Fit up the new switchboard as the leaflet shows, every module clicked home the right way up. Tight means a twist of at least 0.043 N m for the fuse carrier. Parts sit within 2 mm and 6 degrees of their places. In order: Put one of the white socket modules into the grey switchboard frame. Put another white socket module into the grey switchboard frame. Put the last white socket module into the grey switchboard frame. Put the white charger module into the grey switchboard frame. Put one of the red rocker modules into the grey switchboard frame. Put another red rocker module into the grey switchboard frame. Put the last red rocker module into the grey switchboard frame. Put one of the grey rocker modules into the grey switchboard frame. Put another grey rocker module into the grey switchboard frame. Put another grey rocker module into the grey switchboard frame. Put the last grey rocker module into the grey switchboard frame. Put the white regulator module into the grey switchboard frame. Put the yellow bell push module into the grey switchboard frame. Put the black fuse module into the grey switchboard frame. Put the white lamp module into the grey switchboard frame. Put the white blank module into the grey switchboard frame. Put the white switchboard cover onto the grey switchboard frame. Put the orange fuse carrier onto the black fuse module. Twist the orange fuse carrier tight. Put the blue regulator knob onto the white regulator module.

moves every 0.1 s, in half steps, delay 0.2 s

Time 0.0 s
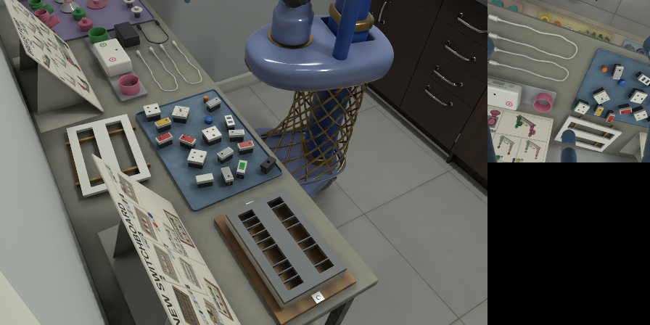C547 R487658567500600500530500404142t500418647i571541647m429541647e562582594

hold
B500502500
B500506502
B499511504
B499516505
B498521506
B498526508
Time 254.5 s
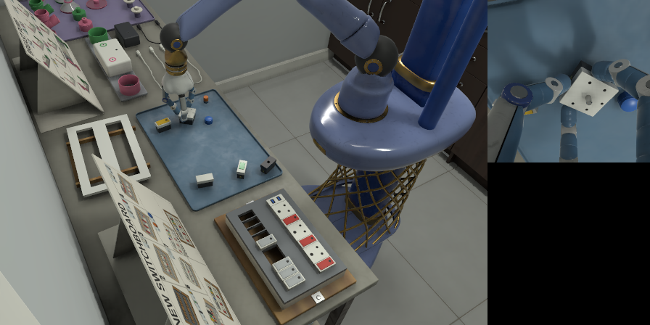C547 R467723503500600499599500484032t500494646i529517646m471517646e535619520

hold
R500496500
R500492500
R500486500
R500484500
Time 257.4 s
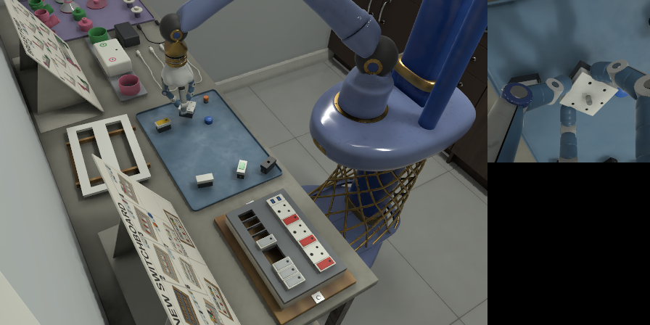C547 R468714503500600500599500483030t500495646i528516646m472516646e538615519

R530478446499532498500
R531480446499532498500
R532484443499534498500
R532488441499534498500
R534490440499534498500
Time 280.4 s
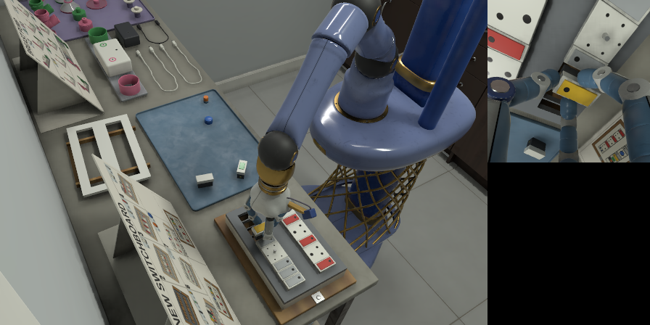C547 R526710391500600501412500453022t500482646i516509646m483510646e565608451

R500508500t500505498m511497496
R502508499
R502508499
hold
hold
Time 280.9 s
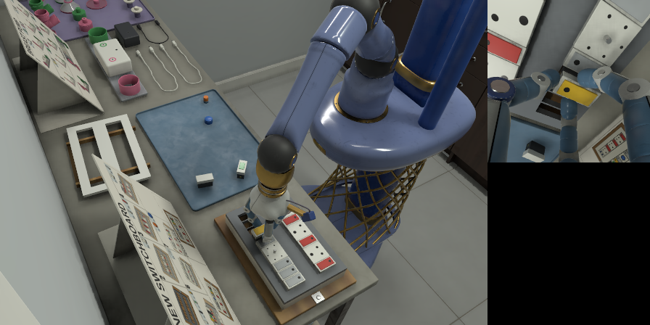C547 R526712391500600501412500453022t500482646i516509646m483510646e565608450

hold
Rt500502499i495498498m505498498
Rt500499500i499500500m501500500
R500498500i501500500m499500500
Rt500498500i501501500m499501500
Rt500498500i502501500m498501500
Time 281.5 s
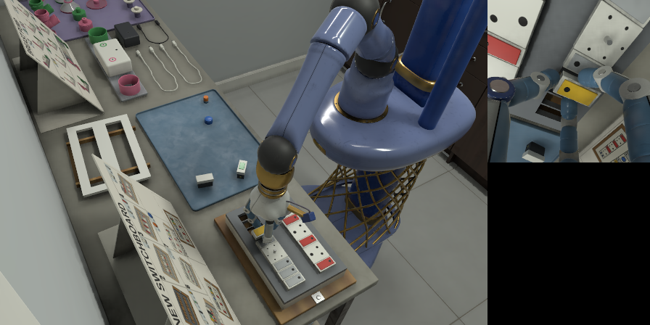C547 R526713391500600501412500453024t500481646i517510647m482511646e565609450

Rt500497500i502502500m498502500
Rt500497500i503502500m497502500
Rt500497500i503502500m498501500
Rt500497500
hold
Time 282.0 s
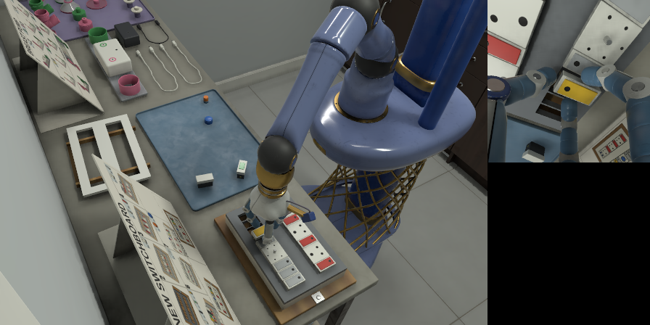C547 R526712391500600501412500453031t500477646i520512647m479513646e565609450

R501498502
R501494502
hold
R500498500
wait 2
R497490499
R495480498
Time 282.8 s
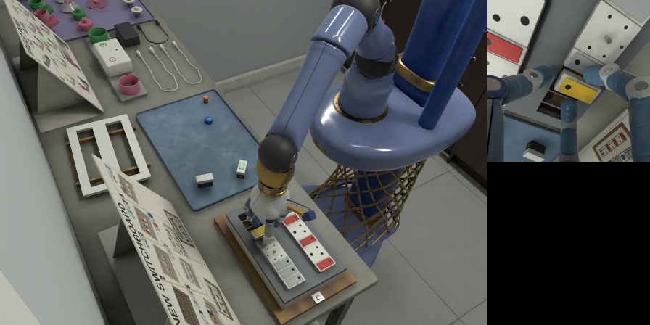C547 R526712391500600501412500453034t500475646i522513647m478513646e565608450

R490480496
R487486495498500501500
R491494495
hold
hold
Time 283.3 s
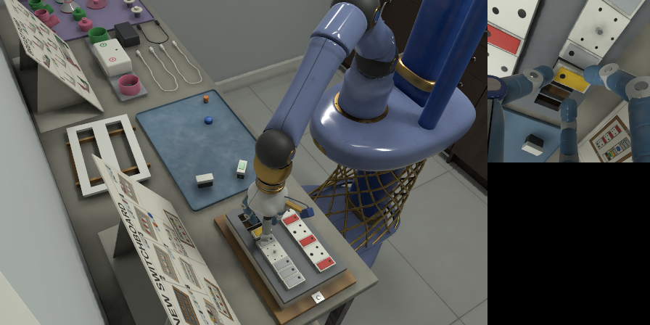C547 R524708390500600500412500453034t500475646i522513647m478513646e565608451

Rt500502500i497498499m502499500
Rt500504500i495497499m504498500
hold
Rt500504500i496498500m504498500
Rt500504500i497498500m504497500
Rt500504500i497498500
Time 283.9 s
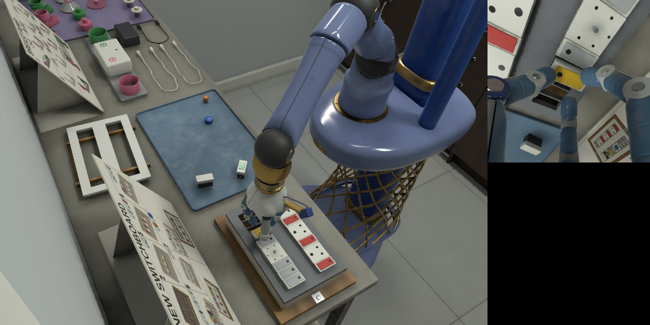C547 R524708390499600500412500453027t500478646i518510646m481511646e564608451

Rt500504500i496498500m504497500
Rt500504500i496498500m504498500
Rt500504500i496498500m504498500
Rt500504500i496498500m504498500
Rt500504500i496498500m504498500
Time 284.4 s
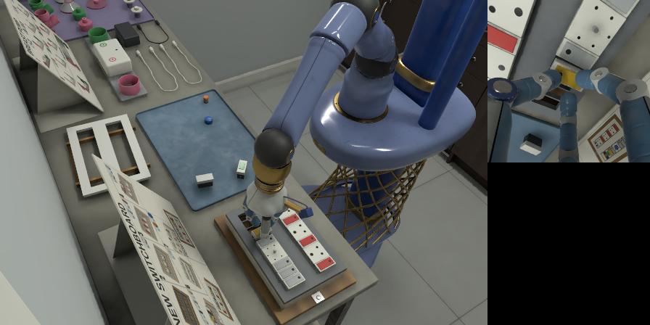C547 R524708390499600500412499453016t500484646i513508646m486508647e564608451

Rt500504500i496498500m504497500
Rt500504500i496497500m504497500
Rt500504500i496497500m504497500
Rt500504501i496497500m505498500
Rt500504501i496498500m504498500
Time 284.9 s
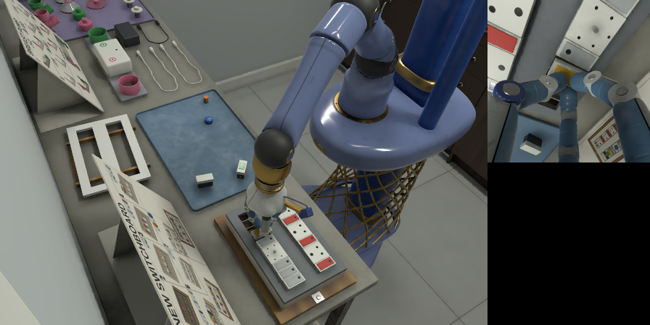C547 R524708390499600500412500453003t500490646i508505647m491505647e564608451

Rt500502500i498499499m503499499
Rt500506497i492495496m508495496
Rt500509495i488493493m512493493
Rt500510495i487492492m513492492
Rm513493492
hold
R500502500
R500504500
R500506500
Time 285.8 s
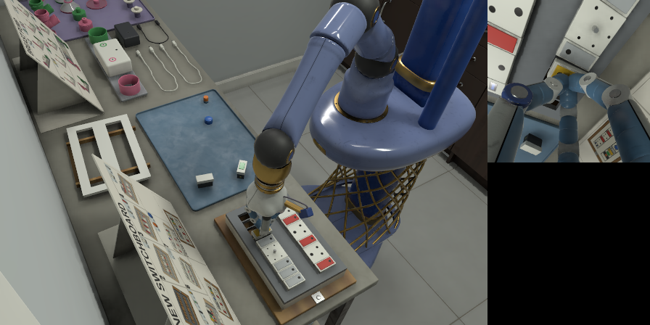C547 R524708390499600500412499453000t500493647i506503648m494503648e564608451

R500506500
R501506502
R500508504
R501508502
R500508500
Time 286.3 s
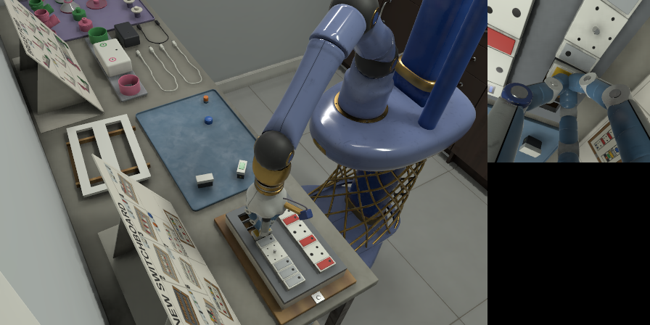C547 R524709390499600500412499453000t500493647i506503648m494503647e564608450

R500510500
R501508502
R501508502
R500508500
R498510501
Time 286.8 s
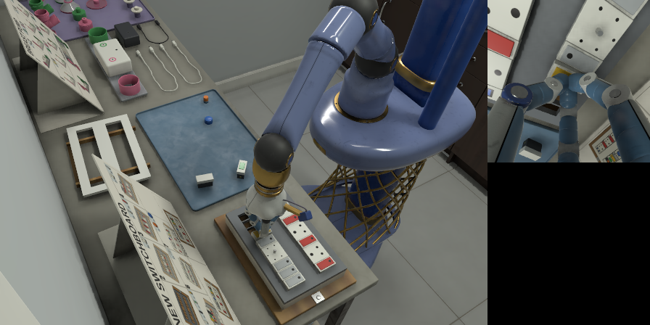C547 R524711390499600500412499453000t500493647i506503647m494503647e564609450

R499514503
R501514502
R500516500
R500516500
R501514502
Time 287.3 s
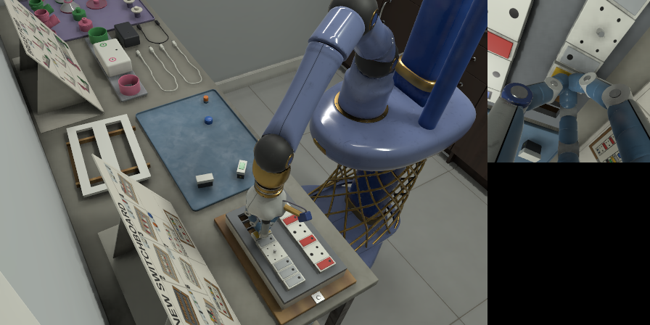C547 R524712390499600500412499453000t500493647i506503647m494503647e564609450

R501514502
R500518500
R500500500
hold
hold
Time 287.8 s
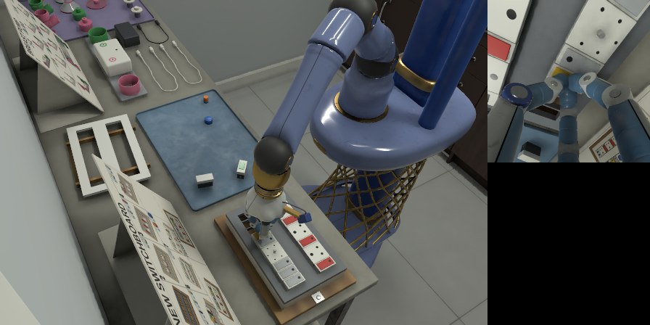C547 R524713390499600499412499453000t500493647i506503647m494503647e563610449

hold
hold
hold
R500486506
R502472514500498500500i488493493
R506468534500494500500t500506497i492495495m508495495
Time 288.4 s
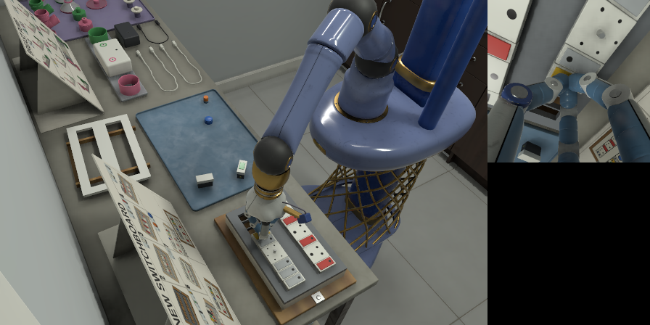C547 R524713390499600500412499453000t500493647i506503647m494503647e564610449

R507470558500490500500t500502498i497498497m503498497
R510476576499486498500t500494499i505503499m495503499
R513482588501484497500t500499499i501501499m499501499
R515490591502484499500t500495500i505503500m495503500
R515494591502484499500t500498500i503502500m497502500
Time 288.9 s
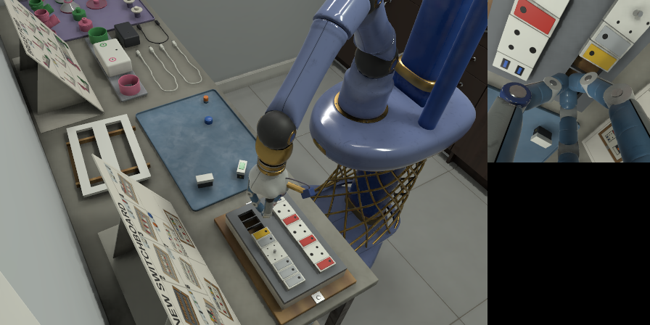C547 R526706402499600499416499446000t500491647i507504647m493504647e567600459

R514498594502484499500t500492500i507504500m493504500
R510500596502484499500t500488500i511506500m489506500
R511506593502484499500t500488500i511506500m489506500
R513512592502486499500m492505500
R512520590502486499500t500496500
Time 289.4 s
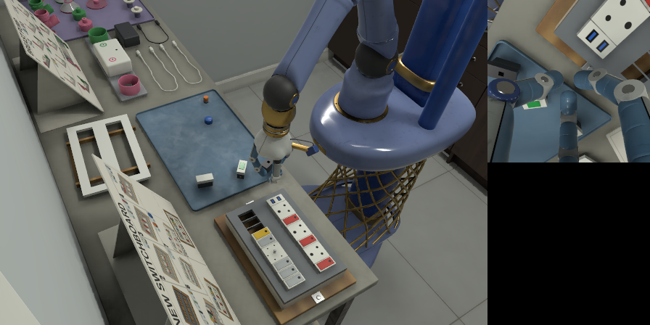C547 R530704428499600499425499434017t500483646i514508646m486508646e574590475

R511528584502486499500
R510534565502488499500
R506534545502492499500
R504530524502496499500
R501524508
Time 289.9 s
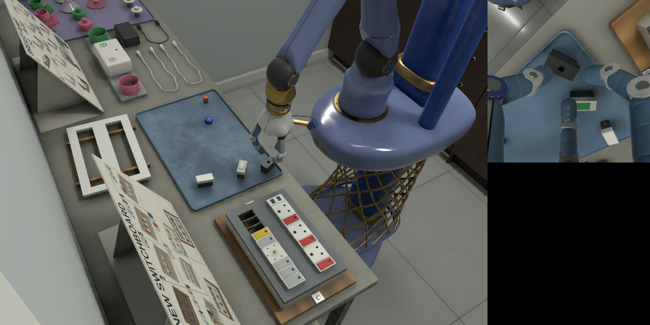C547 R533711451500600499435499424035t500474646i522512646m478513646e577587484

R500514500
R500504500
hold
hold
R499504498
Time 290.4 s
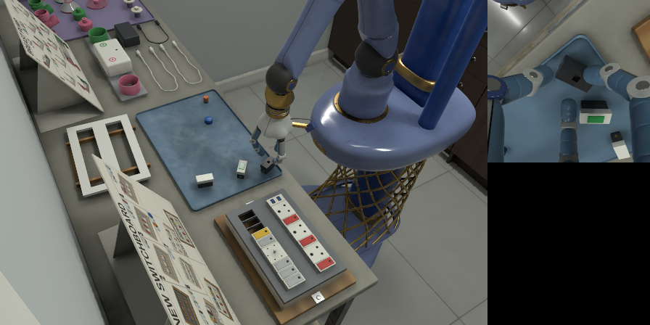C547 R534716454500600500436500423035t500474646i522512646m478513646e574588483

R497510499
R497514499500498500500
R498518501
R498520501
R500518500
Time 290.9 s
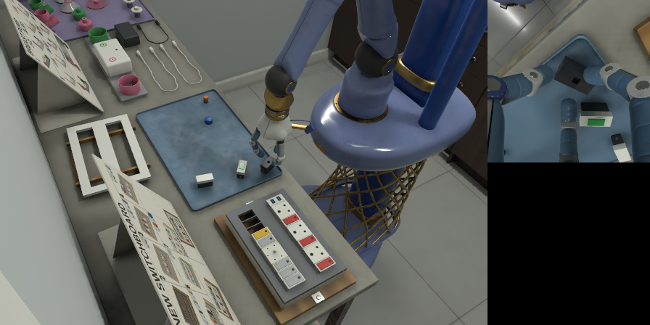C547 R534718454500600500436500423035t500474646i522512646m478513646e572589482

R500514500
R501508502
R501504502
hold
hold
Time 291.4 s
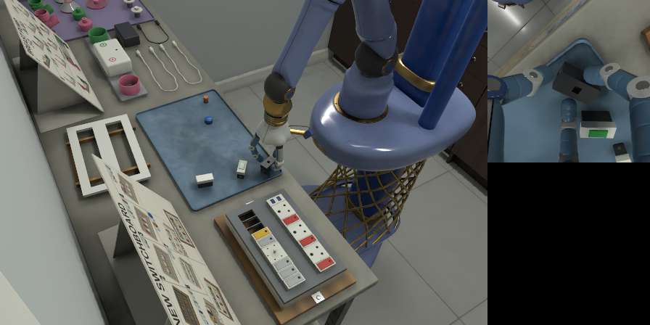C547 R533723454500600500437500423035t500474646i522512646m478513646e569591480

Rt500502500i498499500m502499500
Rt500505500i496498500m504498500
hold
Rt500505500i496498500m504498500
Rt500505500i496498500m504498500
Rt500505500i496498500m504498500
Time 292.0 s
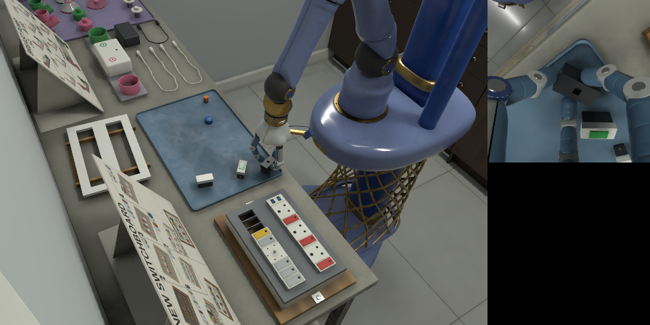C547 R533723454500600500437500423027t500479646i519511646m481511646e568591480

Rt500501499i498499499m501499499
Rt500503498i494496497m505497497
Rt500507497i490494495m510494495
Rt500507497
Rm509495496
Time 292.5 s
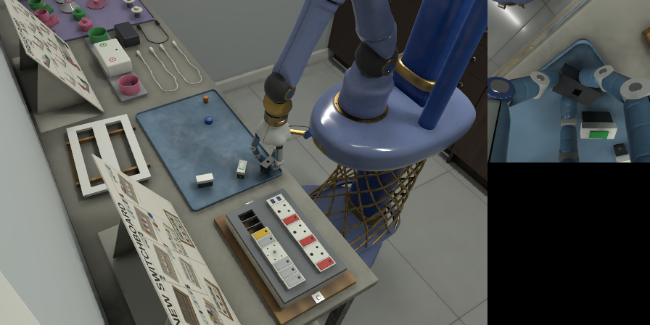C547 R533723454500600500437500423023t500481646i517510647m483510646e568591480

R500498500m508496496
R500486500
R500472500
R500454500
R498442496500502500500
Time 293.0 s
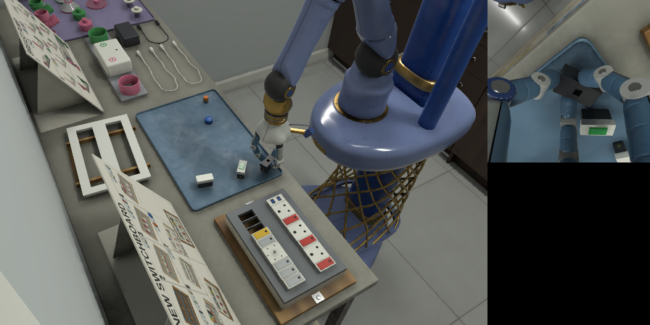C547 R533721454500600500437500423022t500482646i517509646m483509646e569590481

R494442476500506500500
R489448453500510500500
R484462435500512500500
R482476427500514500500
R482486425500516500500
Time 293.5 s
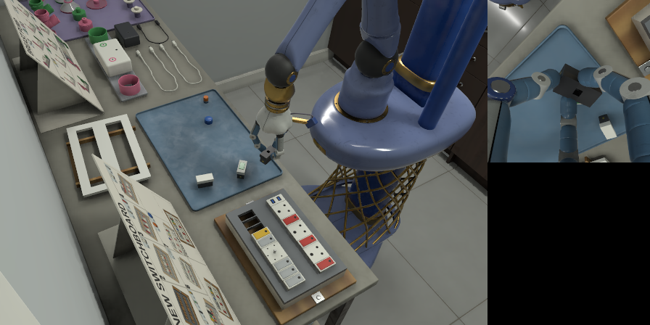C547 R532706447499600500432499426022t500482646i517509646m483509646e578587484

R483490423500516500500
R483492423499516503500
R483496423499516503500
R483502425498514501500
R482508427498514501500i490496495
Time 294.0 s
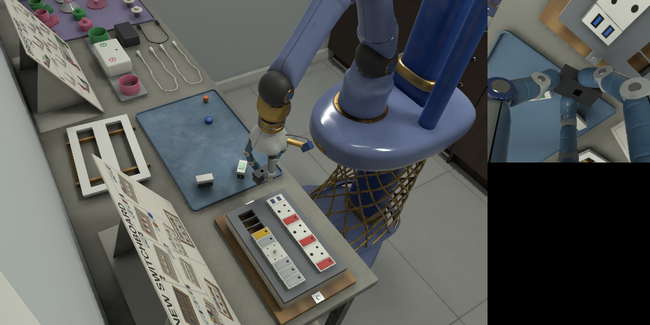C547 R526703426499600501422500437022t500482646i517509646m483509646e573591475

R482510425498516501500
R482512427501516502500
R488516440501512502500m509497497
R491520458498508501500
R495520478
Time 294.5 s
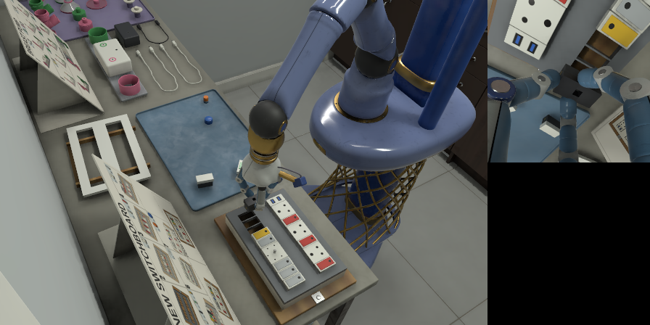C547 R521705405499600502414500449021t500482646i516510646m483509646e566600461

R499518492
hold
R501502502
R500500500
hold
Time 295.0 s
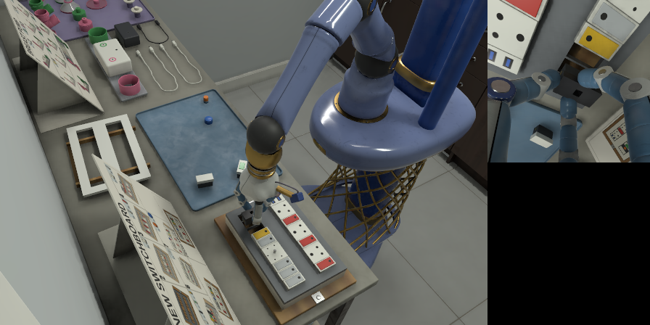C547 R521709401499600501412500452021t500482646i516510646m483510646e564604456

hold
R502500499m510497496
R504500498499500503500
R504500498
R503500501500498500500
R503504501
R502506499
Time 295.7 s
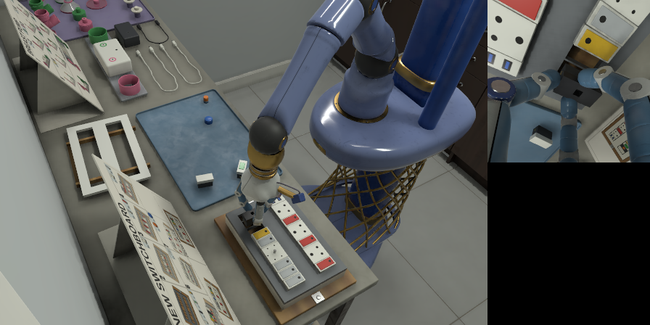C547 R521710401498600501413498452022t500482646i517510646m483510646e564604456

R502508499
R502508499
R500508500
R500506500
R500500500
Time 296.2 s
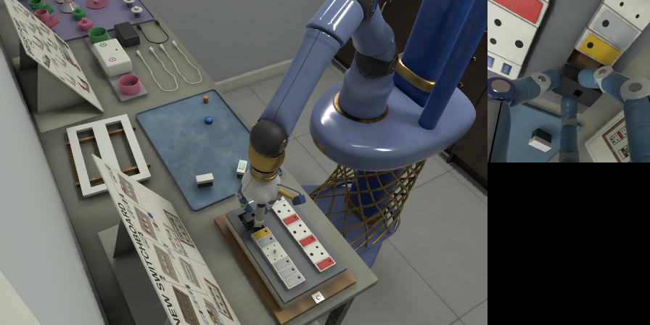C547 R522711400498600501413499451022t500482646i517510646m483510646e564605455

hold
R500500500
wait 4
R498500501500502500500t500504498i491496496m511496495
R499500503500504500500
R499500503500504500500
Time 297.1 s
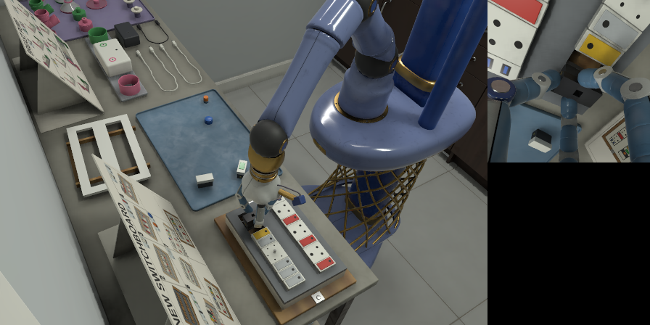C547 R522712400498600501413499451021t500483646i516510646m483510646e564605455

R499502503
R500506500
R500508500
R500500500
R500498500
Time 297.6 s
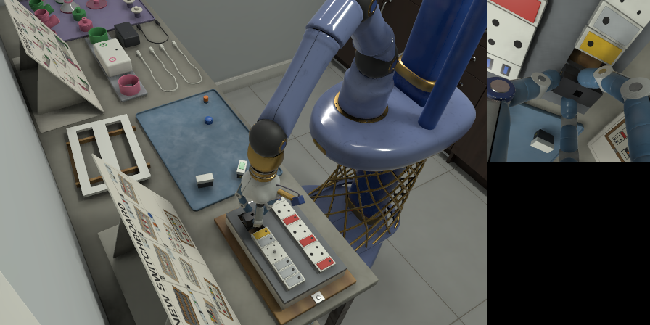C547 R521712401498600501412498453021t500482645i517509646m483510646e564605455

hold
hold
hold
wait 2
R500500500500502500500
R500502500502504499500
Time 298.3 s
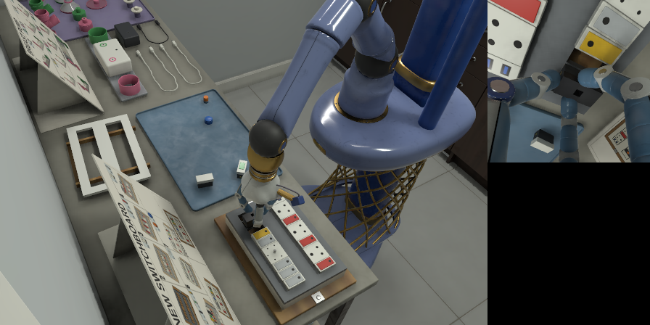C547 R521712401498600501412499453021t500482645i517509646m484510646e564605455

R500504500
R501506497
R502506499t500504499i490497496
R500504500
R500504500
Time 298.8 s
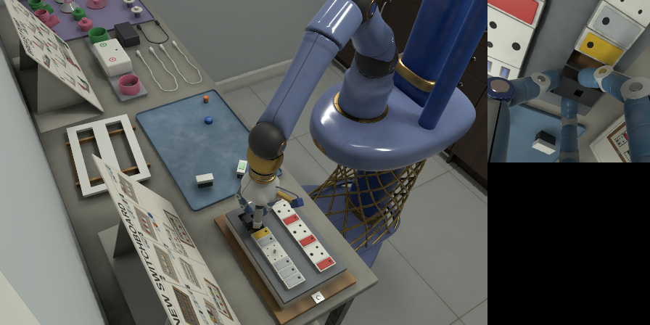C547 R521713401498600502411499455021t500482645i517509646m484510646e563606455

R502506499
R502506499
R502506499
R499506498
hold
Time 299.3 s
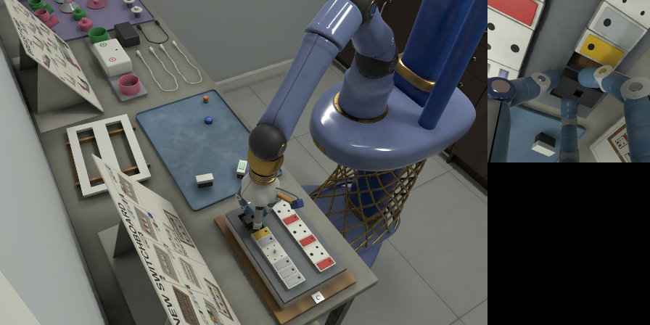C547 R521714401498600502411499454021t500482646i517509646m484510646e563606454

R500500500
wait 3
Ri489498496m509496496
hold
Rt500502499i494499498m505498498
Rt500501500i499500500m501500500
Rt500499500i501500500m499500500
R500500500t500498500i501501500m499501500
Rt500497500i502501500m499501500
Rt500497500i502502500m498502500
Rt500497500i503502500m497502500
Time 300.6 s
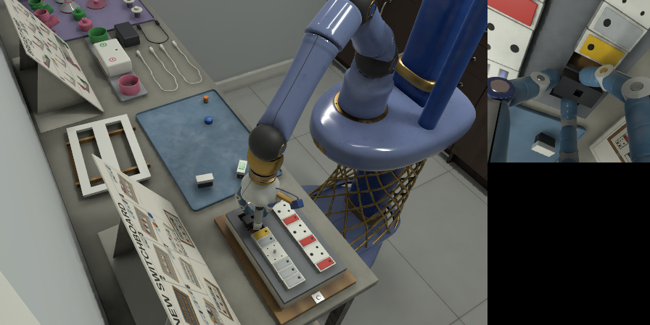C547 R521714401498600502411499454024t500481646i519510646m482510646e563606454

Ri502501500
Rt500497500i501501500
Ri501501500
R500498500
R502494499t500499500m499500500
R502494499
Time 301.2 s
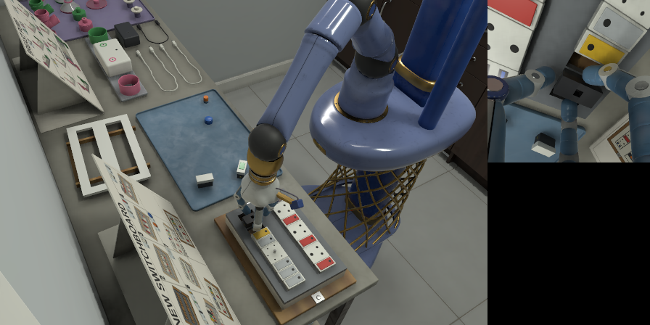C547 R521714401498600502411499454033t500476646i521512646m479513646e563606454

hold
hold
R496490500
R491480499
R486480497497500499500
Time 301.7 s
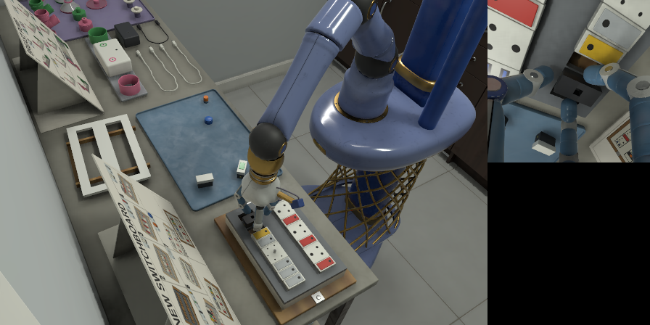C547 R522713401498600502411499454034t500475646i522513646m478513646e563606454

R483486496495500498500
R488494498497500497500
R496498500
hold
Rt500502500i498499500m501499500
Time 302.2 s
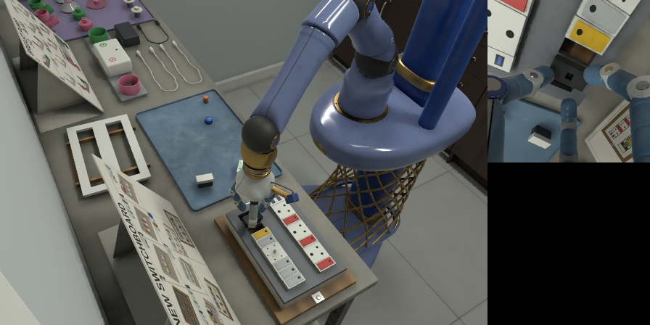C547 R518709400500600499411499454034t500475646i522513646m478513646e562605456

Rt500504500i496498500m503498500
hold
Rt500504500i496498500m503498500
Rt500504500i496498500m503498500
Rt500504500i496498500m503498500
Rt500504500i496498500m503498500
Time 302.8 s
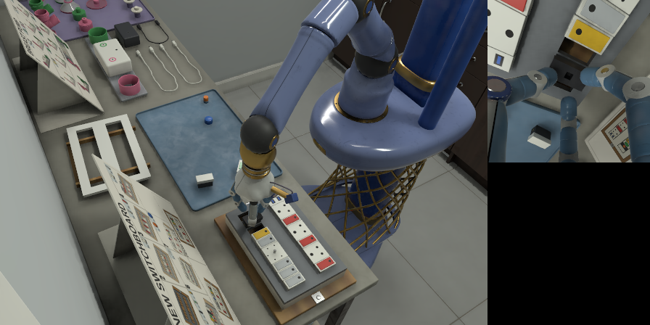C547 R518709400500600499411500454027t500479646i518511646m481511646e562605456

Rt500504500i496498500m503498500
Rt500504500i496498500m503498500
Rt500504500i496497500m503498500
Rt500504500i496497500m503498500
Rt500504500i496497500m503498500
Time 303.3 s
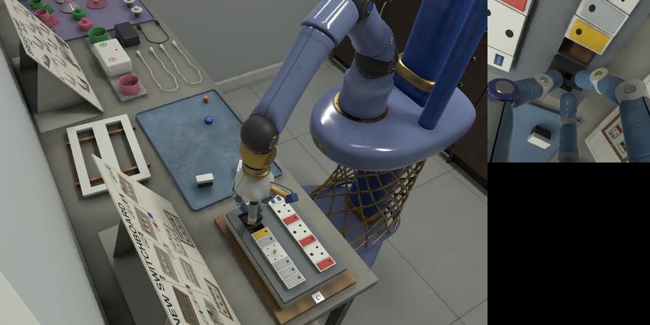C547 R518709400500600499411500454015t500485646i513508647m485508646e562605456

Rt500504500i496498500m504498500
Rt500504501i495498500
Rt500504501i495498500m504498501
Rt500504500i496498500m504498500
Rt500504499m504498500
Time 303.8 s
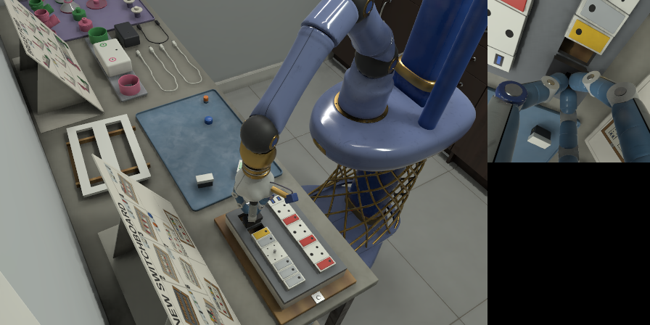C547 R518709400500600499411500454004t500491646i508504647m489506646e562605456

Rm505497500
Rt500504498i494496497m504498498
Rt500508496i490493494m508495495
Rt500510495i487492492m511494493
Rt500510495
R500504500
R501506502
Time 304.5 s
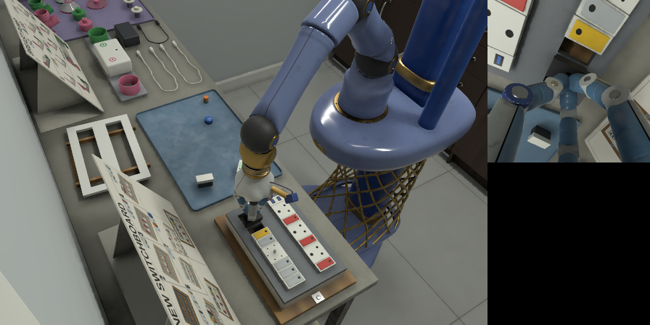C547 R518709400500600499411500454000t500494647i505504648m493504647e562605456

R501508502
R502508499
R502508499
R502508499
R503510501
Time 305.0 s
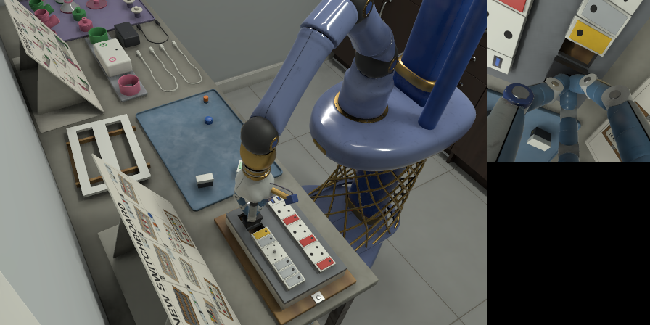C547 R518711400500600499411499454000t500494647i505504648m493504647e562606456

R502510499
R502510499
R503512501
R503514501
R502516499
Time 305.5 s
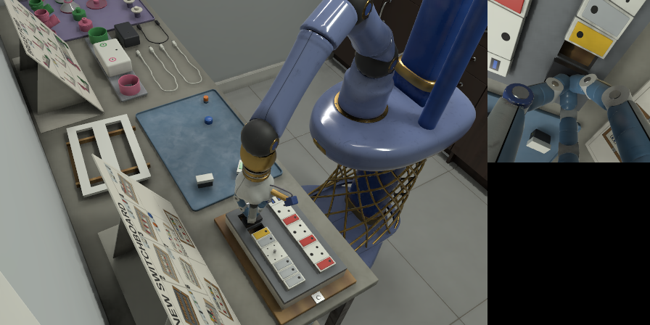C547 R518712400499600499411499454000t500494647i505504647m493504647e561606455

R502520499
R500520500
R502516499
R500500500
hold
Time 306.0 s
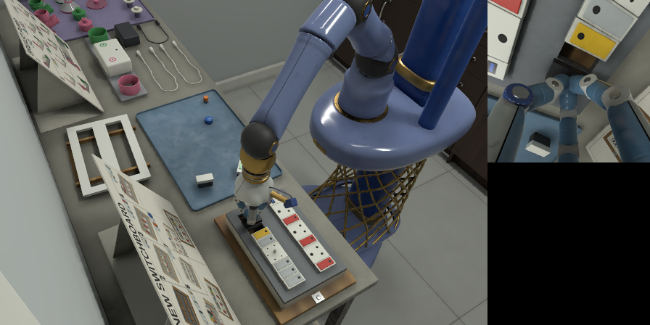C547 R518714400499600499411499454000t500494647i504504647m493504647e561607455

hold
hold
hold
hold
R502490504500498500500
R502478510500494500500
